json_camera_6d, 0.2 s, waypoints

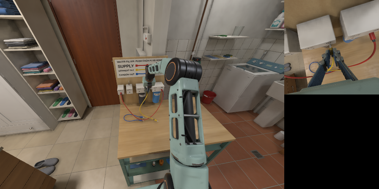R 45 -28 891, -5 51 86, 99 -9 11, 14. Base. Head -9 35. Camera 743, 0 -81 -58
{"arm": {"position": [0.045, -0.028, 0.891], "rotation": [-0.132, -0.857, 0.498, 0.990, -0.087, 0.113], "gripper": 0.014}, "base": [0.000, 0.000, 0.000], "head": [-0.151, 0.620]}

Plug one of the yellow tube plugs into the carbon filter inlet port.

{"arm": {"position": [0.044, -0.030, 0.893], "rotation": [-0.133, -0.857, 0.498, 0.990, -0.087, 0.114], "gripper": 0.000}, "base": [0.000, 0.000, 0.000], "head": [-0.151, 0.618]}
